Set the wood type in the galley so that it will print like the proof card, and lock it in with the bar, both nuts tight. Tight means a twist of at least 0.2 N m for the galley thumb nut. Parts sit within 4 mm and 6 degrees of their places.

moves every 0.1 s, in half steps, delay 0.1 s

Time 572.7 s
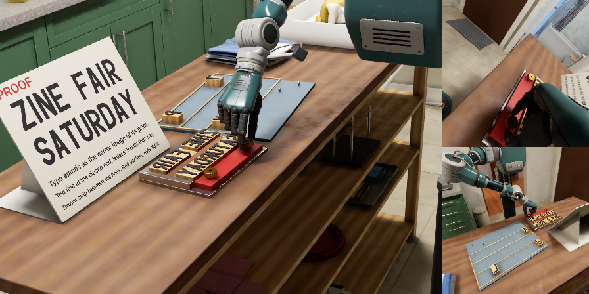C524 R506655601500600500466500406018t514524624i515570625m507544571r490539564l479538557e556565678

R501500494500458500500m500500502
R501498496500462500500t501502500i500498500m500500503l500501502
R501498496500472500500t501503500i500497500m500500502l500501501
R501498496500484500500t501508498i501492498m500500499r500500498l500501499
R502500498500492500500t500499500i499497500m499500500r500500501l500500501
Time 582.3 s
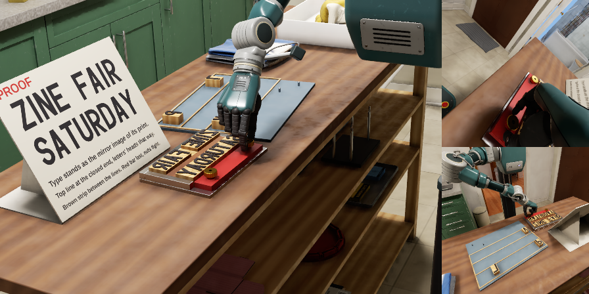C524 R506655601500600499473499404018t515524624i515570626m506543573r490540566l479539559e555567678

R503498497500462500500t500502500i500497500m500500501
R503498497500472500500t500504500i500495499l500500499
R501498496500484500500t500501501i500497500l501500500
R501500496500492500500t500504500i500495500
R500500498500496500500t500499500
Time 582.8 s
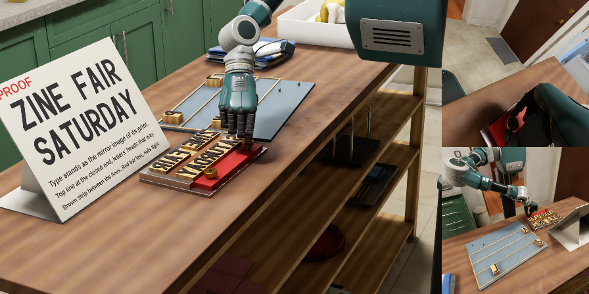C524 R506655601500600499497499400015t515525625i515567625m506543574r490540566l479539560e554570677

Ri500495500
R500500498500502500500i500494500
R500500500500506500500t500506499i500495499
R500500500500512500500t501514497i501489496m500500497r500500497l500500498
R500500500502522500500t502521495i503482493
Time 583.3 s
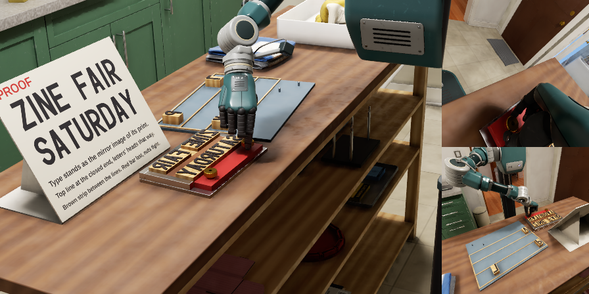C524 R506655601500600499496499400012t515526624i515563626m506543574r490540566l479539560e555570677

R500498500502534500500t502520494i503480492m500500497r500500497l500500497e509480506
R500498498500540500500m500500497r500500497
R500500500500542500500i503481493m500500497r500500497l500500498
R500500498500544500500m500500497r500500497l500500498e517492508
R500500498500544500500m500500497r500500497l500501498e525508509
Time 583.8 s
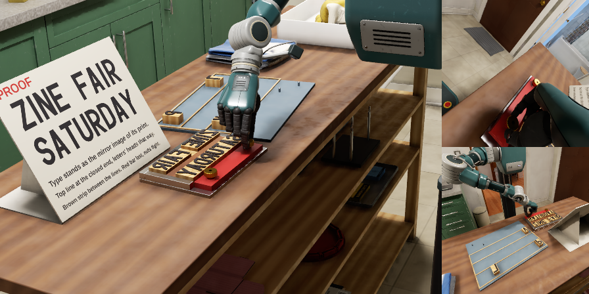C524 R506655601500600500466500406010t514528624i515563625m506544569r490540561l479539556e557565678

R502498498500542500500
R502498498502542500500m500500497r500501497l500501498
R502500498502542500500
R502500498500542500500t503517495m500500497l500501498
R500500498500542500500
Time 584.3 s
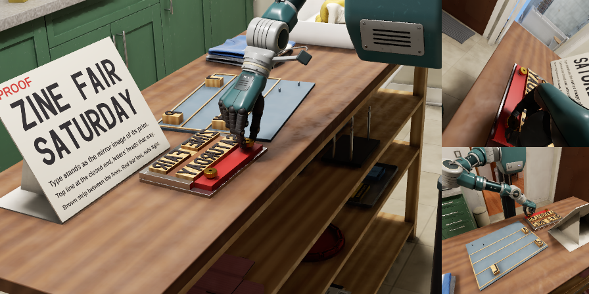C524 R506655601500600500435500424010t514529624i515563626m506544565r490541557l479541553e566575681

R502500498500544500500m500501498r500501499l500501499
R502500498502542500500
R502500498502538500500
R502500498500528498500r499501499
R502500498500518500500
